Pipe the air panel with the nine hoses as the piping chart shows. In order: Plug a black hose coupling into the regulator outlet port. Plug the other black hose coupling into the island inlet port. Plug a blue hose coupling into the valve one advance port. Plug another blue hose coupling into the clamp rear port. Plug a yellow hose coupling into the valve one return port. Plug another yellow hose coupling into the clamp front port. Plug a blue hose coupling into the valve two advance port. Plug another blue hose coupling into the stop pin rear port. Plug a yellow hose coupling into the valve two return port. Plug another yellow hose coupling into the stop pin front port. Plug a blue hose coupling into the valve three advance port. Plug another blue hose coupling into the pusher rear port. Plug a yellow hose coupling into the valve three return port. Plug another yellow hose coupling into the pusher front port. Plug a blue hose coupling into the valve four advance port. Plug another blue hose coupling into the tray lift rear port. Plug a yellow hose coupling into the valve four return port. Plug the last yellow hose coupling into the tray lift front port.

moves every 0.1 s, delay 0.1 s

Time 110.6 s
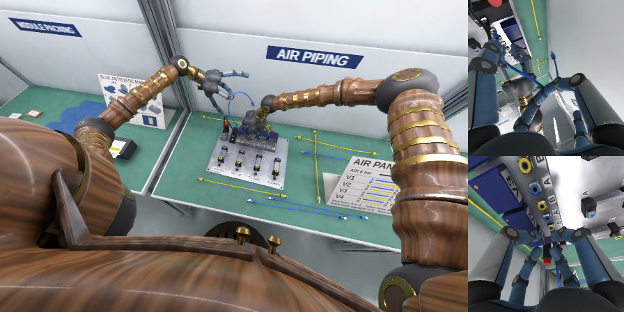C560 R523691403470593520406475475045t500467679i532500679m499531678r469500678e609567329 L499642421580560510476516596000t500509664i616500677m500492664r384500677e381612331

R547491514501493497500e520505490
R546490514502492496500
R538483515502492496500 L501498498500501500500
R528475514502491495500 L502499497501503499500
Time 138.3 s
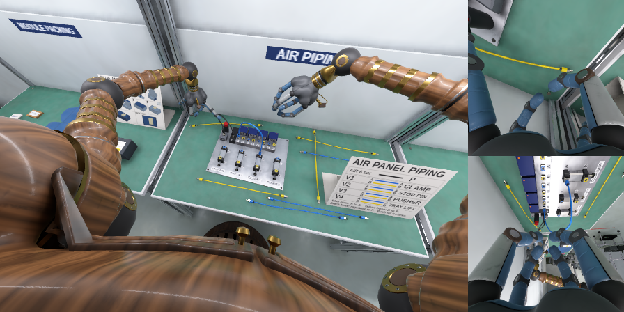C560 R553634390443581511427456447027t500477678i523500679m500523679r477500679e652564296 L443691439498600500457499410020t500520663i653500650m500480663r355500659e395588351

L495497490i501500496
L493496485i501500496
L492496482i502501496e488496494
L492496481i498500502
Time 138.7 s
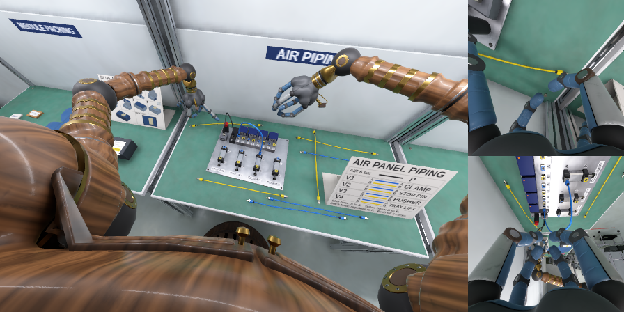C560 R553634390443581511427456447027t500477678i523500679m500523679r477500679e652564296 L440690434498600500457499410020t500520663i651500652m500480663r355500659e390587349

L493496482i496500504
L493496483
L493496484i499500501
L495497487i502500498
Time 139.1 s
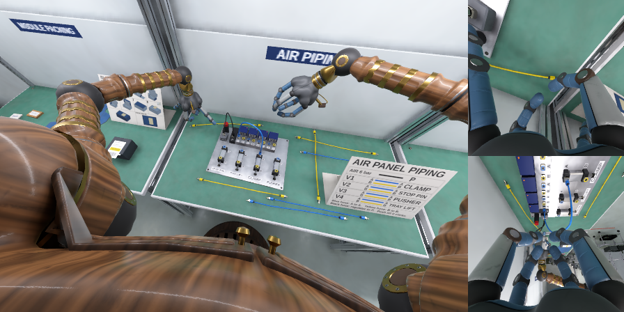C560 R553634390443581511427456447027t500477678i523500679m500523679r477500679e652564296 L437689426498600501457500410020t500520663i644500659m500480663r355500659e381585343

L497498492
hold
hold
hold
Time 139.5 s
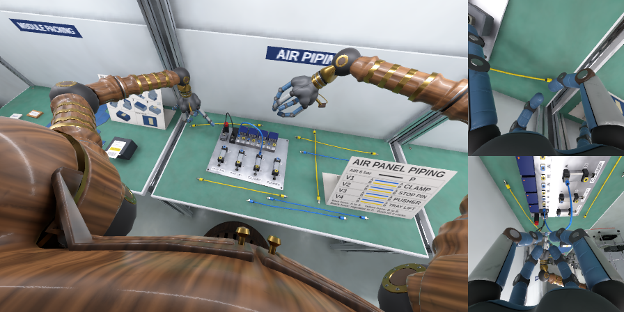C560 R553634390443581511427456447027t500477678i523500679m500523679r477500679e652564296 L436688425498600500457499410020t500520663i644500659m500480663r355500659e380585342

hold
L502500501500496500500
L504502505500492500500e511502507
L507504509500488500500e516504510
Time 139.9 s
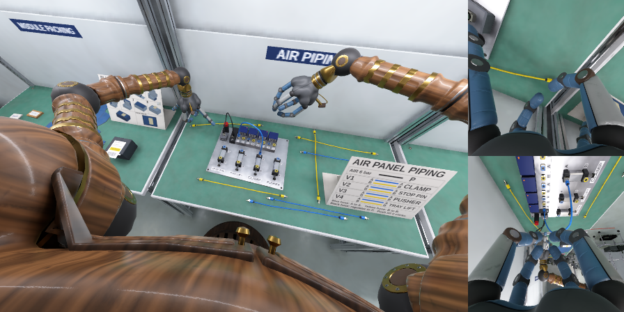C560 R553634390443581511427456447027t500477678i523500679m500523679r477500679e652564296 L437689426499600500462499407020t500520663i644500659m500480663r355500659e381585344

L509505512501485500500e518506511
L510506512501484500500
L509505513501484499500
L509505513501483499500
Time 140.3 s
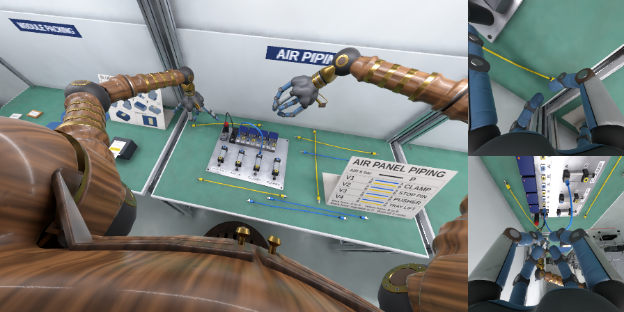C560 R553634390443581511427456447027t500477678i523500679m500523679r477500679e652564296 L440692432499600500486500401020t500520663i644500659m500480663r355500659e388588347

L509506512501483500500
L510509510501487500500
L512513508501491500500
L514518504501495500500
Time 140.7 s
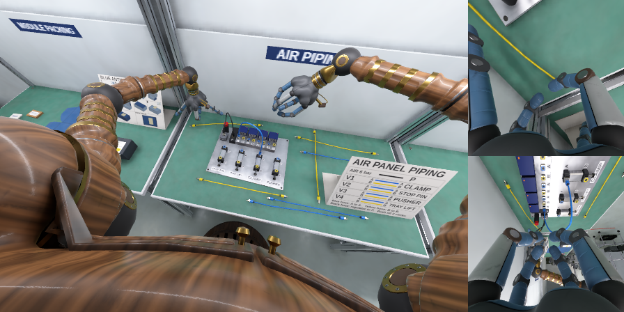C560 R553634390443581511427456447027t500477678i523500679m500523679r477500679e652564296 L445697437500600500507500400020t500520663i644500659m500480663r355500659e395593351

L514521502501498500500e523512508
L512518500
L508512500
L504506499
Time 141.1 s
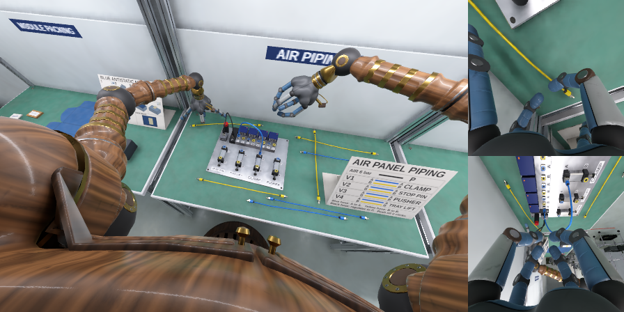C560 R553634390443581511427456447027t500477678i523500679m500523679r477500679e652564296 L449705438500600500509500400020t500520663i644500659m500480663r355500659e402597352

hold
hold
L504513498
L507526498
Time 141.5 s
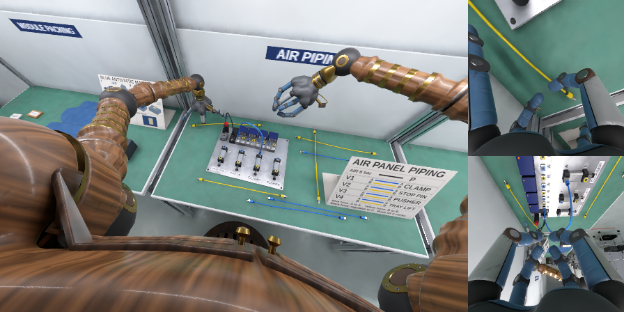C560 R553634390443581511427456447027t500477678i523500679m500523679r477500679e652564296 L450708438500600500509500400020t500520663i644500659m500480663r355500659e403599352

L507526497
L503517499
L501513499
L500511498e513506503
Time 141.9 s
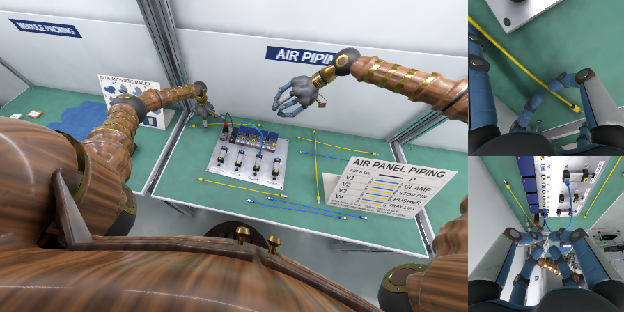C560 R553634390443581511427456447027t500477678i523500679m500523679r477500679e652564296 L452717438500600500509500400020t500520663i644500659m500480663r355500659e408605352

L500506497
L500500499
hold
Li503500497
Lt500498500i501500498m500502500r499500499
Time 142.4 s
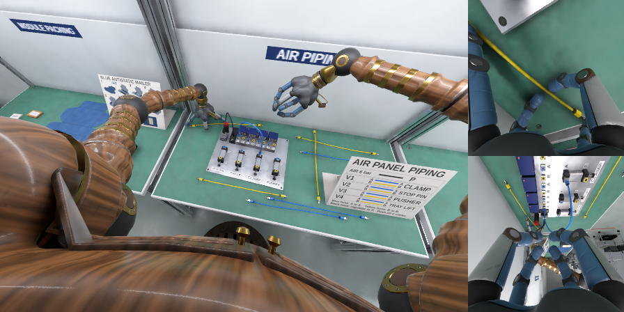C560 R553634390443581511427456447027t500477678i523500679m500523679r477500679e652564296 L452719438500600500509500400020t500520663i645500658m500480663r355500659e408605352

Lt500495500i501500499m500505500
hold
Lt500495500m500505500
Lt500495500m500505500
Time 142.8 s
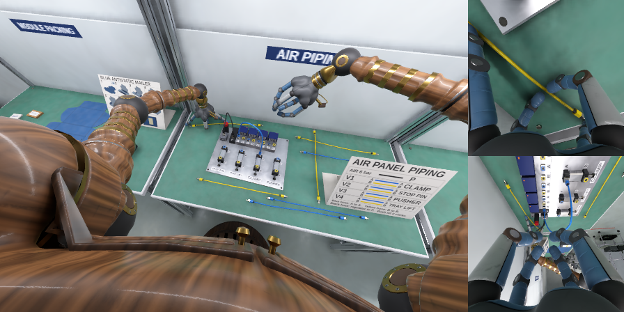C560 R553634390443581511427456447027t500477678i523500679m500523679r477500679e652564296 L452719438500600500509500400010t500514663i645500659m500485663r356500660e408605352

Lt500495500m500505500
Lt500495500m500505500
Lt500496500m500505500
Lt500496500m500505500
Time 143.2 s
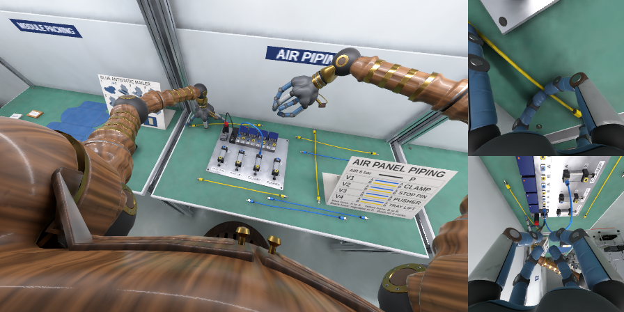C560 R553634390443581511427456447027t500477678i523500679m500523679r477500679e652564296 L452719438500600501509500400000t500509663i645500659m500489663r356500660e408605352

Lt500495499m500506500
Lt500496496i501500499m500507495
Lt500488490i498500502m500518485r501500501
Lt500482483i494500505m500527475r505500504
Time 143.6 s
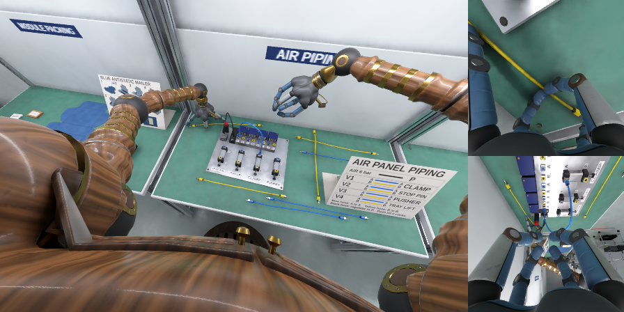C560 R553634390443581511427456447027t500477678i523500679m500523679r477500679e652564296 L452719438500600501509501400000t500509664i644500659m500490664r357500660e408604353

Lt500480482i491500508m500529473r508500507
Li490500508r509500507
Lm500528473r508500506
Li488500509r508500506
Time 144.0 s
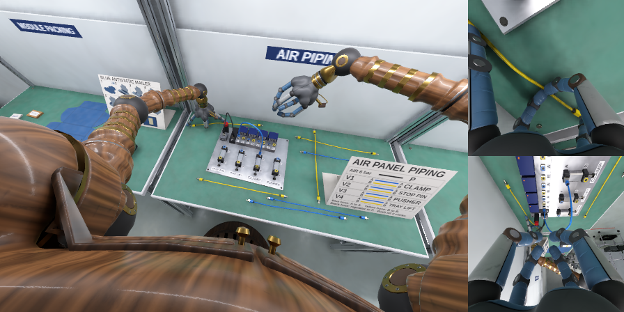C560 R553634390443581511427456447027t500477678i523500679m500523679r477500679e652564296 L452719438500600501509501400000t500508664i641500662m500491664r363500665e408605353

hold
Li489500508
hold
hold
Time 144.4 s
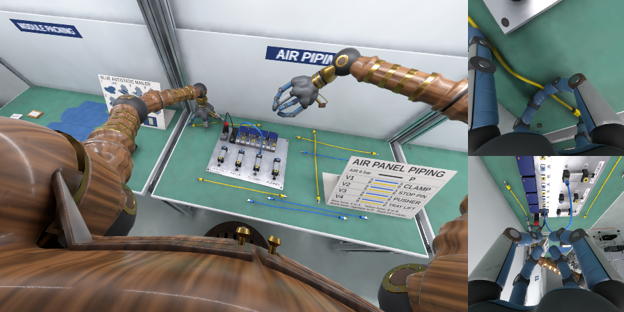C560 R553634390443581511427456447027t500477678i523500679m500523679r477500679e652564297 L452718438501600501509501400000t500508664i637500665m500491664r365500667e408604353

hold
hold
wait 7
L499502498
L499496498
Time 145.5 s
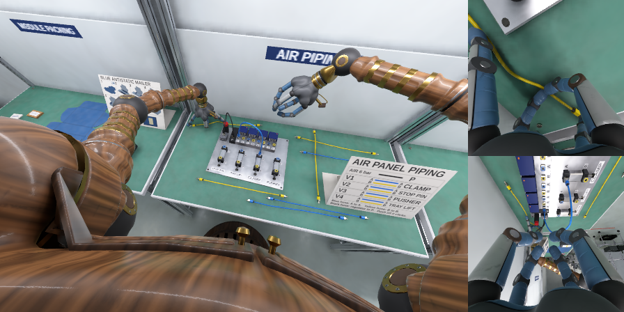C560 R553634390443581511427456447027t500477678i523500679m500523679r477500679e652564297 L452718438501600501509501400000t500508664i636501666m500491664r366500667e408604353

L499490498
L499483498
L500478499
L500484499
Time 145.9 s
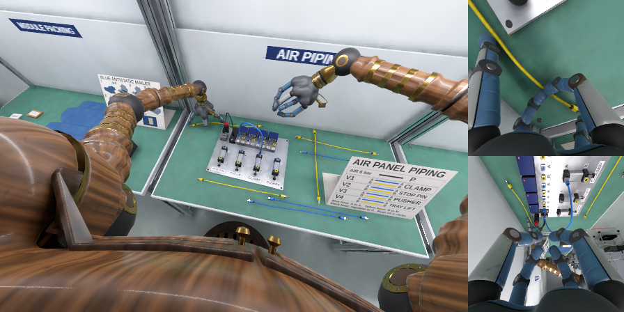C560 R553634390443581511427456447027t500477678i523500679m500523679r477500679e652564296 L452712438500600501509501400000t500508664i625500674m500491664r370500671e405601352

hold
hold
hold
hold
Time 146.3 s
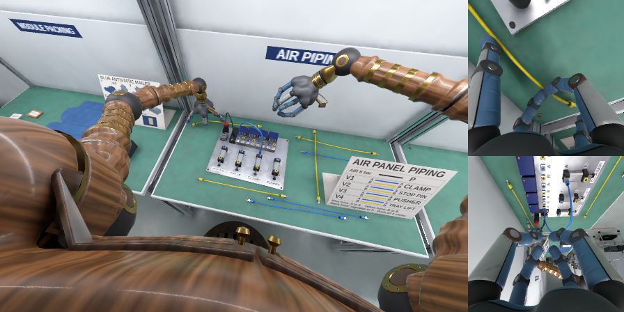C560 R553634390443581511427456447027t500477678i523500679m500523679r477500679e652564296 L452711438500600500509500400000t500508664i624500674m500491664r370500671e404600352

L494498494500496500500
L488498489500491500500
L481498484500486500500e484498494
L477499480500483500500
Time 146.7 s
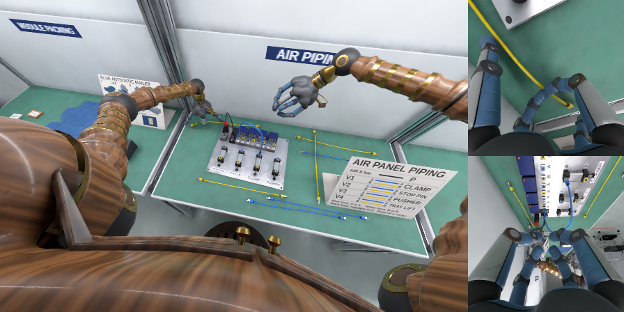C560 R553634390443581511427456447027t500477678i523500679m500523679r477500679e652564296 L447711434499600500521500402000t500508664i624500674m500491664r370500671e398600350

L475499477500483499500
L477500474499483499500
L480500470499484500500
L483500467500486500500e474500482
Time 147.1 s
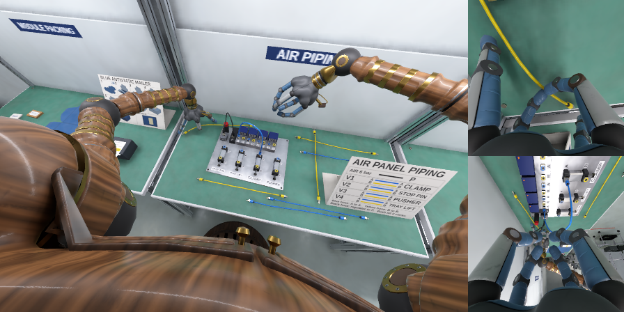C560 R553634390443581511427456447027t500477678i523500679m500523679r477500679e652564296 L437711423500600500546500411000t500508664i624500674m500491664r370500671e385600341

L483500464500486500500e474498481
L484499463499487500500
L485501464499487500500
L486503466499488500500
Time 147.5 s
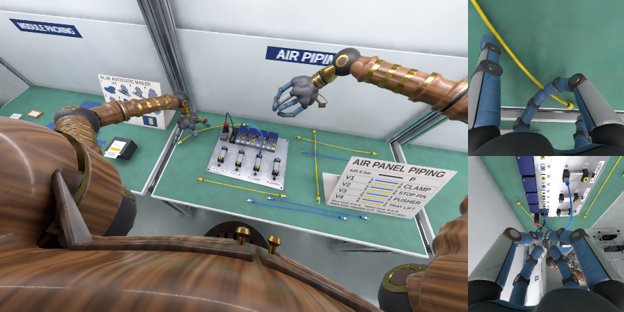C560 R553634390443581511427456447027t500477678i523500679m500523679r477500679e652564296 L431711409500600501561501421000t500508664i624500674m500491664r370500671e374600333

L489504468499490500500e484505481
L491506472499491500500e488504485
L494506479499494500500
L497505486500497500500
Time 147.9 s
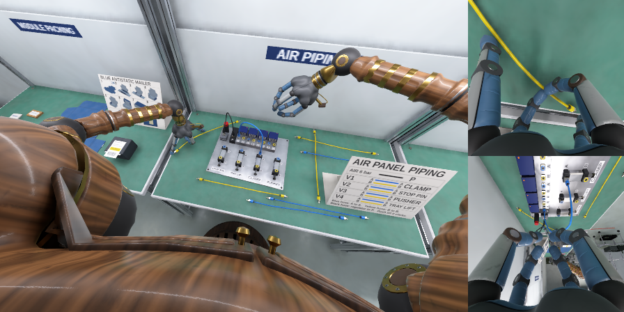C560 R553634390443581511427456447027t500477678i523500679m500523679r477500679e652564297 L427713396500600500573500432000t500508664i624500674m501491664r370500671e366601323

L499502492500498500500
hold
L501499499
hold
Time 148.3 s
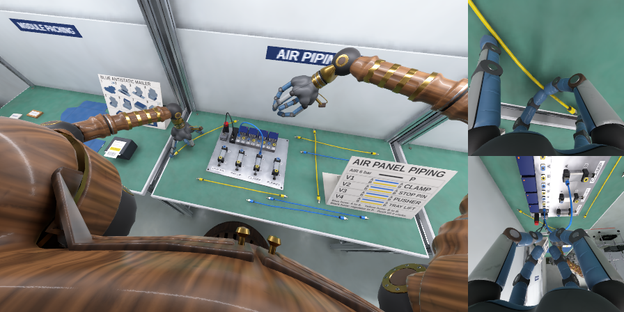C560 R553634391443581511427456447027t500477678i523500679m500523679r477500679e652564297 L426715394500600500574500433000t500508664i624500674m501491664r370500671e364603320

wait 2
L500500499t500483484i503500498m499525476r499500499
L500501499t500494491i513500491m499512487r495500496
L500502499t500507497i520500485m499496496r490500493
L501502499t500511499i518500487m500489499r488500491
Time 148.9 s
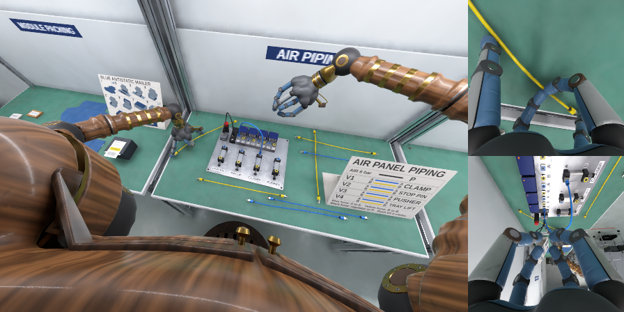C560 R553634390443581511427456447027t500477678i523500679m500523679r477500679e652564297 L426715394500600500574500433000t500509663i628500672m500491663r371500671e364603320

L501501499t500511501m499488501r490500493
Li505500496m500491503
Lt500502500i505500495m500497501r495500496
L500498499r493500494
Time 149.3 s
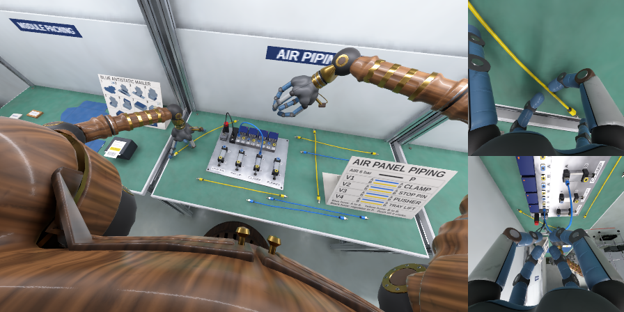C560 R553634390443581511427456447027t500477678i523500679m500523679r477500679e652564297 L426716394500600500574500433021t500521663i643500661m500480663r361500664e365604320

L501494500t500499500r494500494
L503490501i505500496
L505485503i505500496r497500497
L507481505r497500497e504490510
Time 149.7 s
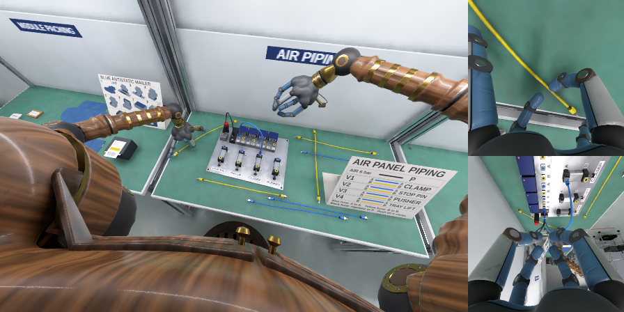C560 R553634390443581511427456447027t500477678i523500679m500523679r477500679e652564297 L427713395500600500574500433020t500520663i642500661m500480663r358500661e364602320

L512482509500503500500r497500497
L517484516500506500500r497500497
L523488523500509500500r497500497
L528491526500511500500r497500497e528495531
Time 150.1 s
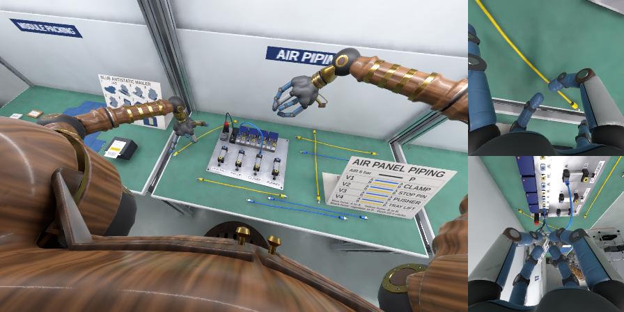C560 R553634391443581511427456447027t500477678i523500679m500523679r477500679e652564297 L432706401500600500570500429020t500520663i646500658m500480663r359500662e369599328

L525494523500510501500
L518495516500507501500r497500497
L509496507r497500497
L502497501501501499500r497500497
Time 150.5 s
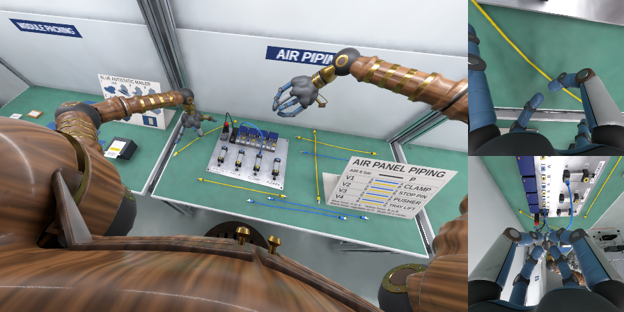C560 R553634390443581511427456447027t500477678i523500679m500523679r477500679e652564296 L441704410499600499560500420020t500520663i646500657m500480663r362500664e377597336

L500499499r496500496
hold
Lr494500495
L501499499
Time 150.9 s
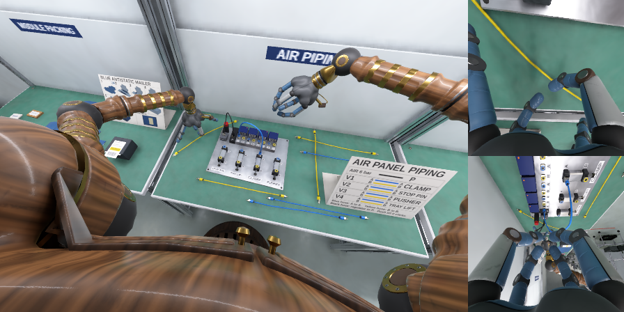C560 R553634390443581511427456447027t500477678i523500679m500523679r477500679e652564297 L442704410500600500560500420020t500520663i646500657m500480663r363500666e377598336

hold
L501498499r495500496
Lr495500496
L501499499r495500496
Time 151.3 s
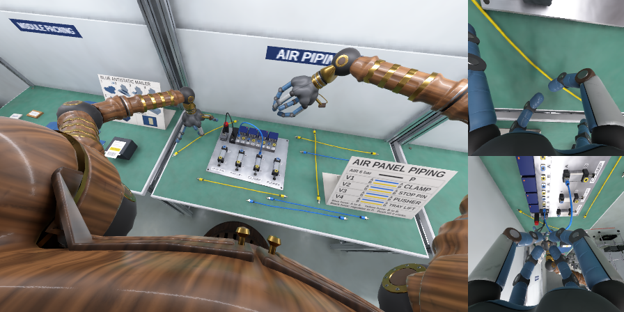C560 R553634390443581511427456447027t500477678i523500679m500523679r477500679e652564296 L442704410500600500560500420020t500520663i646500657m500480663r360500663e377597336

Lr495500496
hold
L501507498500498500500
L502521497500495500500
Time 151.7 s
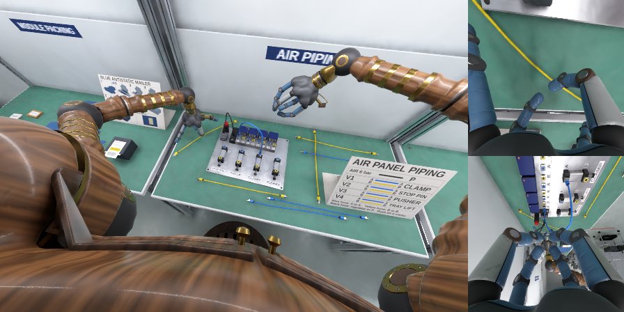C560 R553634390443581511427456447027t500477678i523500679m500523679r477500679e652564296 L442706410500600500561500421020t500520663i646500657m500480663r356500659e377598336

L502528497500495501500e512517502
L502524498501496501500e511513503
L501518498501498500500e509511502
L500514498
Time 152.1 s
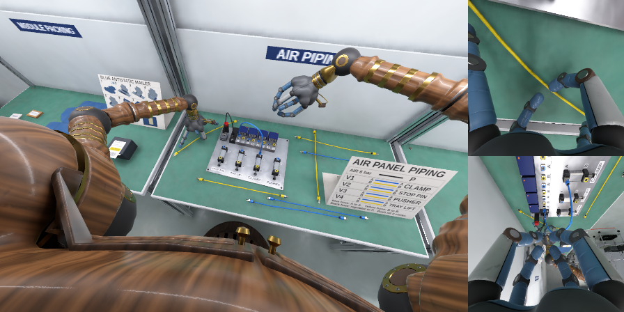C560 R553634390443581511427456447027t500477678i523500679m500523679r477500679e652564296 L443716410499600500565500424020t500520663i646500657m500480663r356500659e380603336

L500508499
L501503499
Lr497500497
hold
Lr497500496
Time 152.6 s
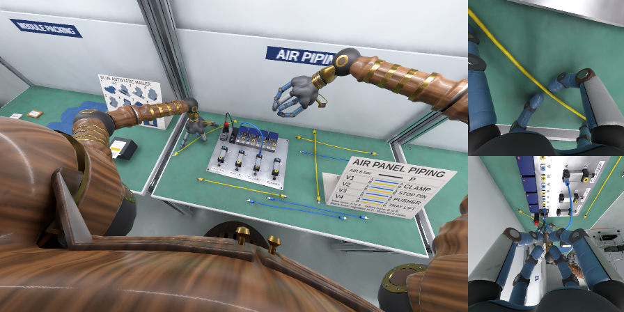C560 R553634390443581511427456447027t500477678i523500679m500523679r477500679e652564297 L442719410500600500565500424020t500520662i646500657m500480663r356500659e381606336

Lm500501500r497500497
Lt500496500m500505500r498500498
hold
Lt500496500m500505500
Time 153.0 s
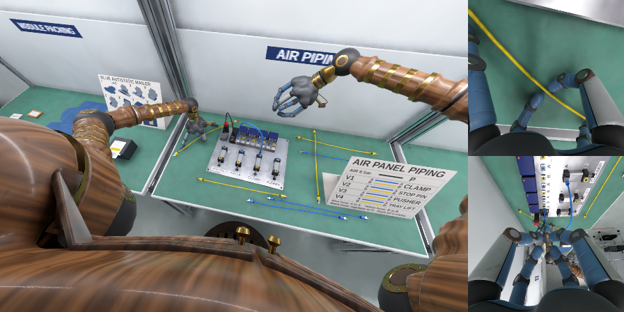C560 R553634390443581511427456447027t500477678i523500679m500523679r477500679e652564297 L443719410500600500565500424013t500517662i646500657m500483663r356500659e381606336

Lt500496500m500505500
Lt500496500m500505500
Lt500496500m500505500
Lt500496500m500505500
